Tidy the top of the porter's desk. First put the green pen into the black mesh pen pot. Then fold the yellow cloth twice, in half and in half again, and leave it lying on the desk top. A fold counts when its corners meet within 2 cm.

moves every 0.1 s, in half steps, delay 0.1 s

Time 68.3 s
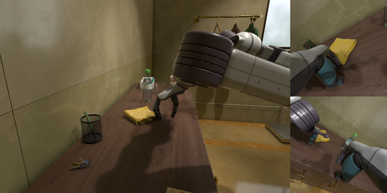C516 R584549512500600500403500525030t521533653i530583655m506583654e712519556 L526589471500600500600500504045t521474653i530409655m506409655e534511360

L508500493
L513496487
L513484483t500502500i500499500m500499500
L504460480t500505500i500495500m500496500
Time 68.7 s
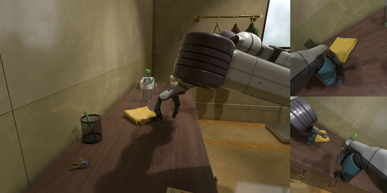C516 R584549512500600500403500525030t521533653i530583655m506583654e712519556 L528588469500600500600500504045t521474653i530409655m506409655e534511358

L491436478t500508500i500492500m500492500
L468422475t500510500i500490500m500490500e509506457
L448422471t500509500i500492500m500492500
L429434469m500495500
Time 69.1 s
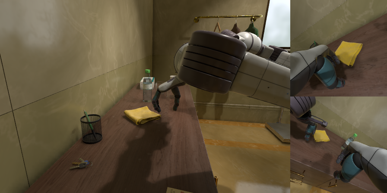C516 R584549512500600500403500525030t521533653i530583655m506583654e712519556 L523572463500600500600500504066t521485653i530399655m506399655e536512348

L418446470
L422458473
L434464478
L448472482
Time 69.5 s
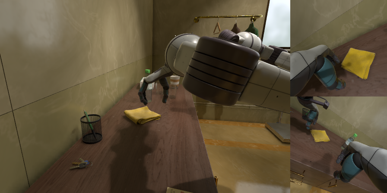C516 R584549512500600500403500525030t521533653i530583655m506583654e712519556 L509563457501600500600499504070t521487653i530397655m506397655e537514343

L460478486
L477488493
hold
L500500500
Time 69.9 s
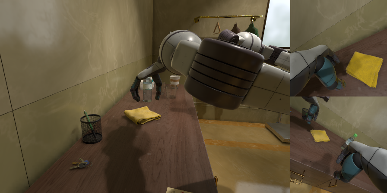C516 R584549512500600500403500525030t521533653i530583655m506583654e712519556 L502559455501600500600499504070t521487653i530397655m506397655e538515340

hold
L502502499
L506514504500488500500
L510528511500476500500
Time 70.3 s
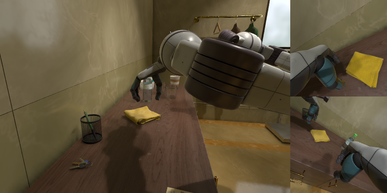C516 R584549512500600500403500525030t521533653i530583655m506583654e712519556 L502560455500600500600500505070t521487653i530397655m506397655e538515340

L515540518498468501500
L517544520498464501500e490478554
L518546517498462501500e490482558
L516546516500464500500e492484558
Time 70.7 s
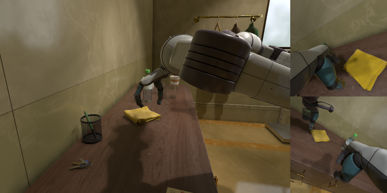C516 R584549512500600500403500525030t521533653i530583655m506583654e712519556 L505568458500600500596500529070t521487653i530397655m506397655e537511349

L513548515499468498500e492490551
L512552511499476498500
L507550508500486500500
L503544503500494500500
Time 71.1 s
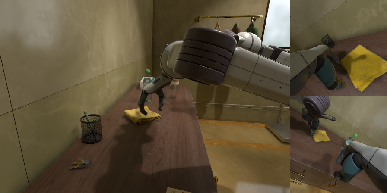C516 R584549512500600500403500525030t521533653i530583655m506583654e712519556 L508580461500600500587500549070t521487653i530397655m506397655e534509360

L502526499
hold
hold
hold
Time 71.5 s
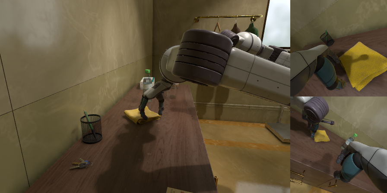C516 R584549512500600500403500525030t521533653i530583655m506583654e712519556 L508583461500600500587500549070t521487653i530397655m506397655e534510361

hold
L501512502
L502526506
L503532503
L501530502
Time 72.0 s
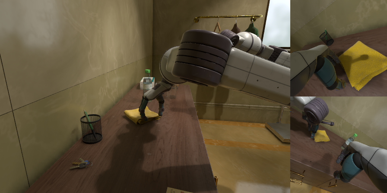C516 R584549512500600500403500525030t521533653i530583655m506583654e712519556 L508586462500600500587500549070t521487653i530397655m506397655e534510362

L499526498
L497520497
L496514495
L494512494
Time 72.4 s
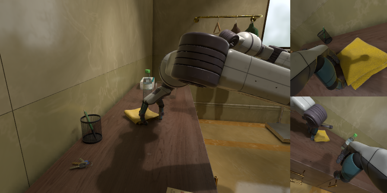C516 R584549512500600500403500525030t521533653i530583655m506583654e712519556 L508590462499600500587501549070t521487653i530398654m506397655e533511363

L492512494i500498500
L491510492
L494510494i500495501
hold
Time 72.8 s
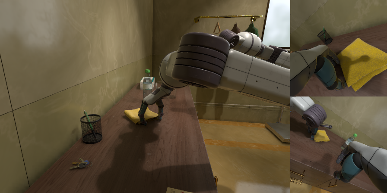C516 R584549512500600500403500525030t521533653i530583655m506583654e712519556 L507591461498600500587501549069t521488653i530400654m506397655e533512362

Li500494501
Li500494500
L497510499i500493500
L497502499
L499492498
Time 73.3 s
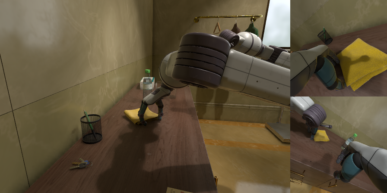C516 R584549512500600500403500525030t521533653i530583655m506583654e712519556 L507590461498600500587501549070t521488653i530397655m506397655e533512362

L501482497
L503472497i499498500
L504466501i499501500e503496495
L503468503i500503500
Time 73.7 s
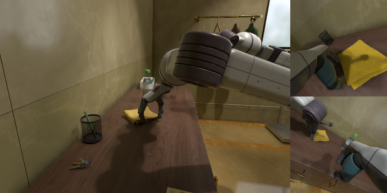C516 R584549512500600500403500525030t521533653i530583655m506583654e712519556 L508586460500600500587500549073t521488653i530393655m506397655e534511361

L501480504i500504500
hold
hold
hold
L492500501501488497500
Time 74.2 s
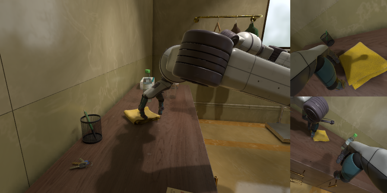C516 R584549512500600500403500525030t521533653i530583655m506583654e712520556 L508583461500600500587500549071t521488653i529396655m506397655e534510360

L486500503503474495500
L482500504504468494500
L482500504504470494500
L484500503504470494500
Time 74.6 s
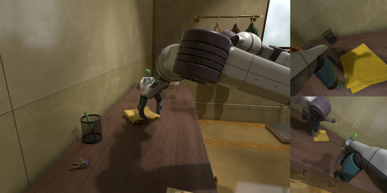C516 R584549512500600500403500525030t521533653i530583655m506583654e712519556 L506583461503600503579496561071t521488653i529396655m506397655e534509363

L486502503503472495500e500490525
L491512503501482496500e504482518
L496524501501492497500e503488514
L500530500e499502504
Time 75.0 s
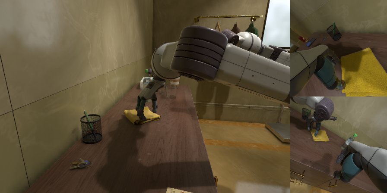C516 R584549512500600500403500525030t521533653i530583655m506583654e712519556 L503584462506600506565492575071t521488653i529396655m506397655e534507368

L500528500
L500522500
L500516500
Li501500500
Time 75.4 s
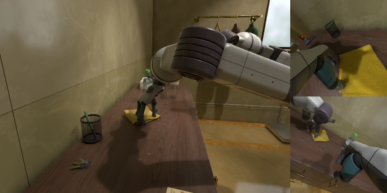C516 R584549512500600500403500525030t521533653i530583655m506583654e712520556 L503589462506600506565491575071t521488653i529397655m506397655e534508369

Lt501501500i501498500m500498500
Lt501506500i501494500m500495500
Lt500508500i500491500m500493500
Lt500509500i500490500m500495500
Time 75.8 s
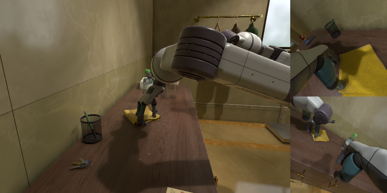C516 R584549512500600500403500525030t521533653i530583655m506583654e712520556 L503589462505600506565492575073t521489653i530396655m506395655e534508369

Lt500507500i500490500
Lt500505500i500491499
hold
Li501493499
